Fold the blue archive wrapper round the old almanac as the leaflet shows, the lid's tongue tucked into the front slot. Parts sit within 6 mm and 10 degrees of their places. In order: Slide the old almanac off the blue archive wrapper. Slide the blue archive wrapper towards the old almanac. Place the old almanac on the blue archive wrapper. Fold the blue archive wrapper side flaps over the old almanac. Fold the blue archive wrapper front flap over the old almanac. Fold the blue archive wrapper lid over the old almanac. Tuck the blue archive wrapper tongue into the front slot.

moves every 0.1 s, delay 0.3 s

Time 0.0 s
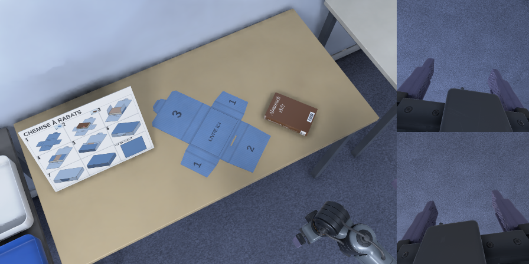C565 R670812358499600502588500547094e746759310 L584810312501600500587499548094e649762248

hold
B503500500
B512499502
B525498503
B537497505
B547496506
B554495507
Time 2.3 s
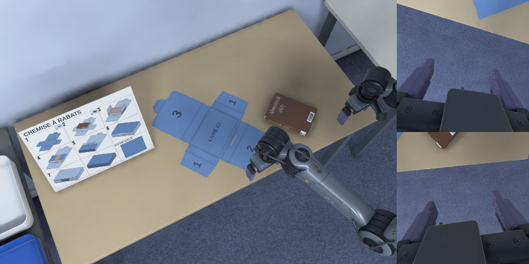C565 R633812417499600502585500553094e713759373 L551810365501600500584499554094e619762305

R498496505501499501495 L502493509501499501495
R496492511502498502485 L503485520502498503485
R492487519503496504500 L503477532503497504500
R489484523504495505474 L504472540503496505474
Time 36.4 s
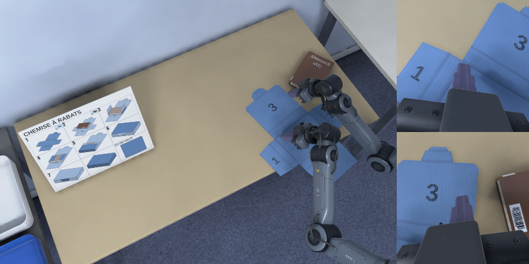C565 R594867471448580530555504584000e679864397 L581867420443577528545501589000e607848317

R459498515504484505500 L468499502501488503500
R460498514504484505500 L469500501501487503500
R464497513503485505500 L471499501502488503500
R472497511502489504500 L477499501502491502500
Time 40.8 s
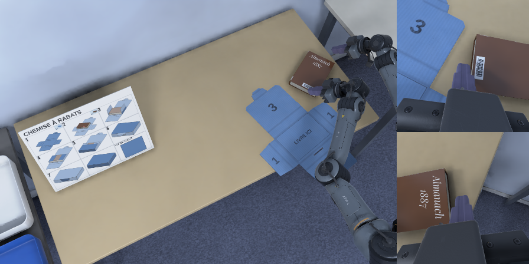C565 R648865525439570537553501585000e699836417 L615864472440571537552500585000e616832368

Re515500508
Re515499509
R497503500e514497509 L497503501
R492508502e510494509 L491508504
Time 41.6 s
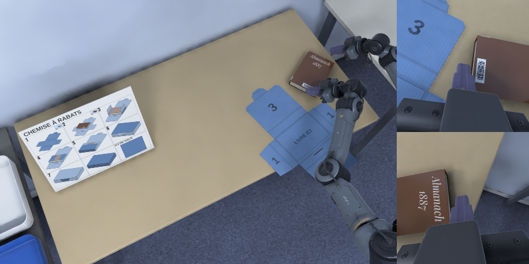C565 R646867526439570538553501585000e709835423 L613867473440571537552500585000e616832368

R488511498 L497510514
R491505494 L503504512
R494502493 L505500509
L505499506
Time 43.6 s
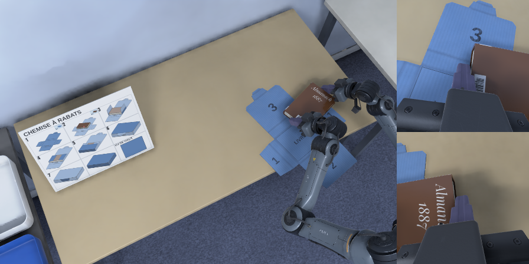C565 R631866474448570550570500572000e711866388 L592866435449571548568500573000e588853332

R487502452500504501500 L494500467501504500500
R489500460500503501500 L497500475501504500500
R491499471499502501500 L499499484501503499500
R493498484 L503498494
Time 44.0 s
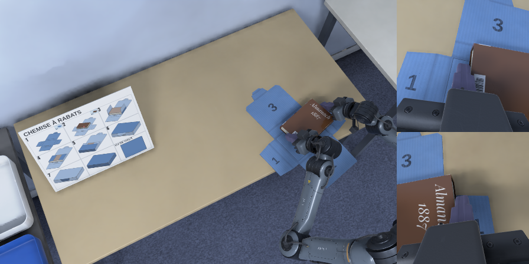C565 R628868454452570554575500566000e725869389 L587867418453571552574500567000e586860312

R494498492500500501500
hold
hold
L506497503
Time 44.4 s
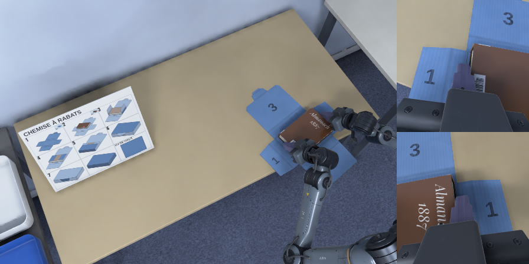C565 R627869446454570555577500564000e731867395 L585868411455572553576500565000e587863301

hold
hold
hold
R492506495 L505507503
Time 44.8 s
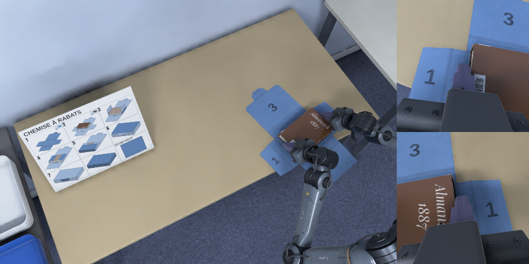C565 R627869446454570555577500564000e731867396 L585868411454572553576500565000e587862301

R491515495 L504515503
R492516494 L504515502
R494511494 L504510502
R500504499 L500504499
R506498502 L496497495
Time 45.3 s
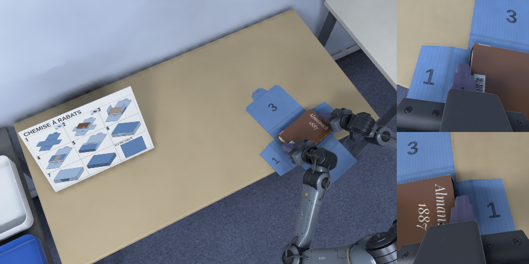C565 R627872446454570555577500564000e732867396 L584872411454572553576500565000e586861300

R513489500 L497489488
R517480495 L501481483
R518478493 L503478482e512508491
R515480495 L503481484e511507493
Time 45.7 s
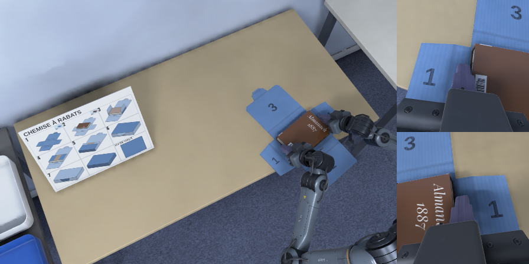C565 R628874447453569555576501565000e734868393 L583873409455571554576499565000e586862296

R509488497 L501488490e505503496
Le500500499
hold
hold
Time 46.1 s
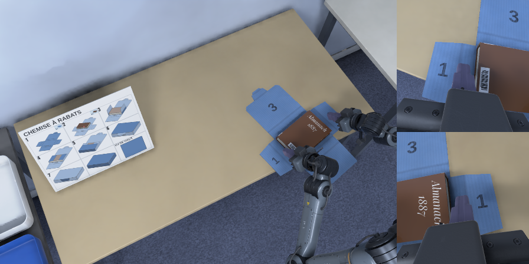C565 R635866444453569555576501565000e736869392 L584866403455571554576499565000e590865293

hold
R500500500
R499499500
L500500500
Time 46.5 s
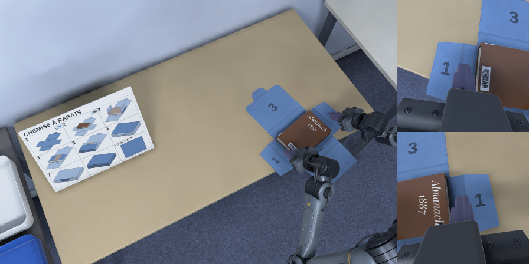C565 R635865444453569555577501564000e736869392 L584865402455571554576499565000e591865293

hold
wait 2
R500501500
Re502496498 Le497493498
Re505492498 L500501500e494486496
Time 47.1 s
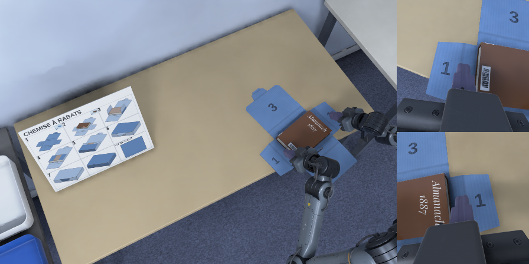C565 R635865444453569555577501564000e736869392 L584865402455571554576499565000e590865293

Re506489498 L500501500e492483495
Re506488498 Le491481495
R500501500e507486498 Le489477495
Re508483499 Le488474495
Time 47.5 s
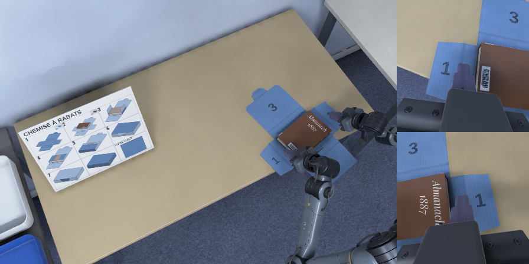C565 R635865444453569555577501564000e737866392 L584865402455571554576499565000e588860291

Re509482499 Le487471496
Re508481498 Le485469497
Re508481498 Le485468498
Re507480498 Le485467500
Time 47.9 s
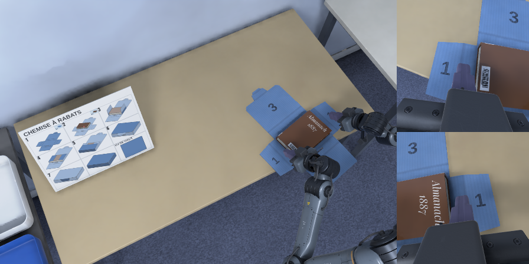C565 R635865444453569555577501564000e740861391 L584865402455571554576499565000e584852290

Re506480498 Le485466502
Re506480498 Le488468503
Re505480499 Le490470504
Re505480498 Le491471505
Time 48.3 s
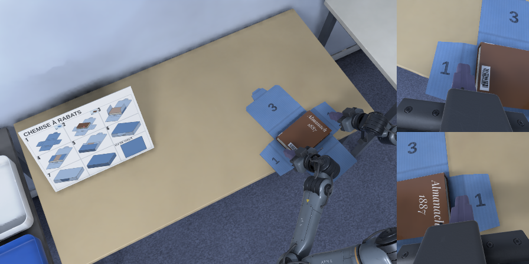C565 R635865444453569555577501564000e743852391 L584865402455571554576499565000e577837289

Re504480498 Le492471506
Re503481498 Le493473506
R500499500e502483498 Le495478505
Re502486498 Le498483504
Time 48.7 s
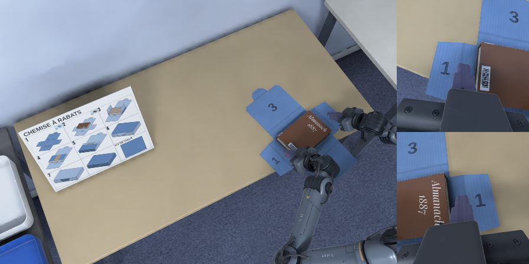C565 R635865444453569555577501564000e745841390 L584865402455571554576499565000e571820292

Re501489498 Le499487503
Re501492499 L501499500e499490503
Le500494502
hold
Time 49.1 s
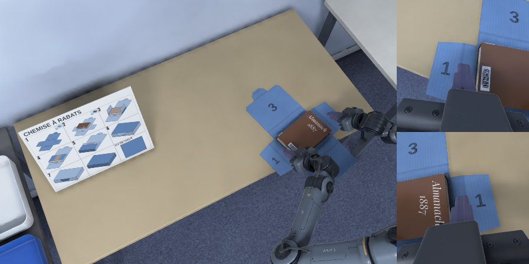C565 R635865444453569555577501564000e746836390 L584865402455571554576499565000e569813293

R500499500
hold
hold
hold
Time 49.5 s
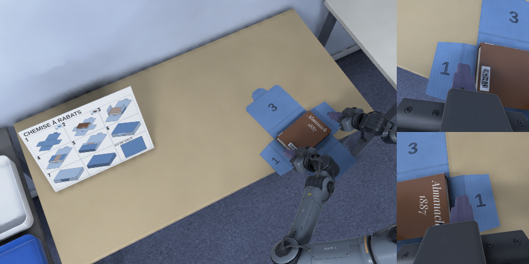C565 R635865444453569555577501564000e746833390 L584865402455571554576499565000e569810294

R501501506497500498500 L497500502498501498500
R503503511494500496500 L490502501495501496500
R504504515493500494500 L483504499492500495500e532529487
R505505517492500493500 L480504499491500493500e537531496
R506505520490500492500 L478504500490500492500
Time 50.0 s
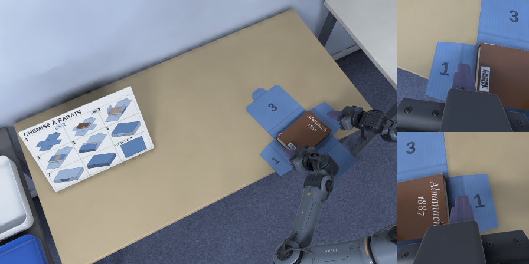C565 R635865446455572553577501564000e745834389 L583865403457573553577499564000e571812293

R506506522489501491500 L475505498489499492500
R507506523488501490500 L474506496488499491500
R507506523488500490500 L474505497487500490500
R506505522488500490500 L476505499487500490500
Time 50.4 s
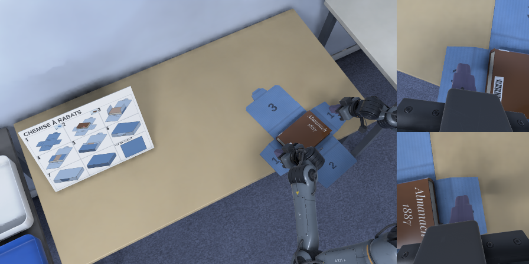C565 R637868454463583542577501564000e734835384 L574867402466584542577500564000e587825291

R506505521489501490500 L478505500488500491500
R505504518491501492500 L481503501490501493500
R504503513493500494500 L485501501492501495500
R503502508495500496500 L490500501494500497500
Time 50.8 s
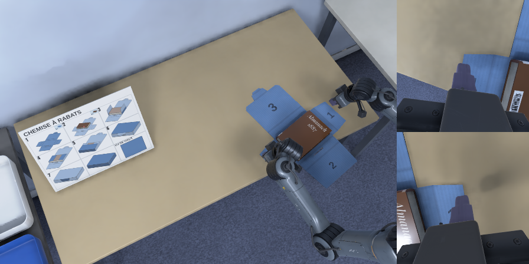C565 R640870464477594526577501564000e718831388 L563870401480595526576499565000e608834311

hold
hold
L500499499500500500500
Le504502499
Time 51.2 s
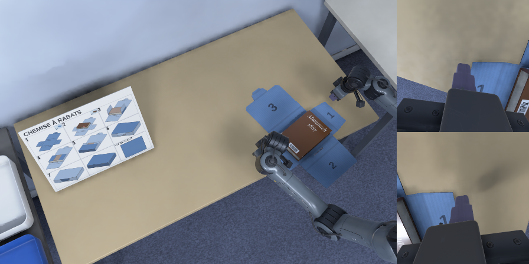C565 R642872469485597517577501563000e711825395 L558871401487598516577500564000e611830326

hold
hold
hold
R500510501 L500511501
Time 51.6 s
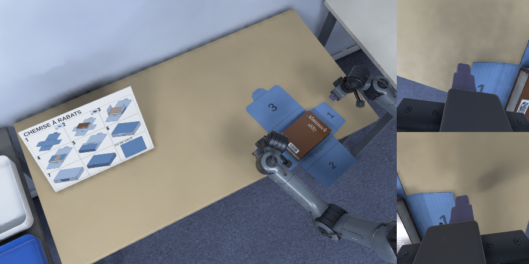C565 R642872469485597517578501563000e710825395 L558871401487598516577499564000e611830327

R500520502 L501521503
R499520500 L502520502
R498513499 L503514502
R496506498 L504507504
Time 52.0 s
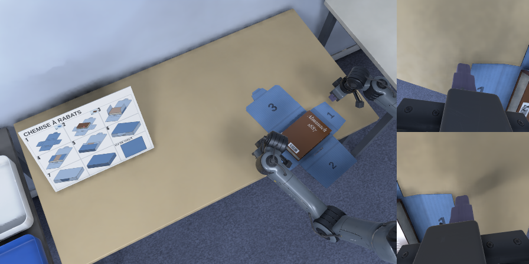C565 R642875469485597517578501563000e711825395 L558874401487598516577500564000e610830325

R493504495 L507505506
R489504493 L510505509
R489504492 L513504510501500499500
R491504492 L511504508
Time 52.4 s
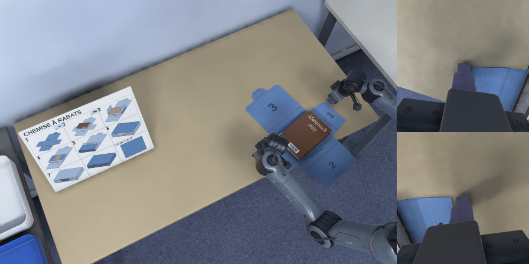C565 R641879469486597517578500563000e711824396 L559878402487598515577501564000e605830321

R492503492 L509503506
R492501492 L509501506
R493499492 L508499506
R493495493 L508495506
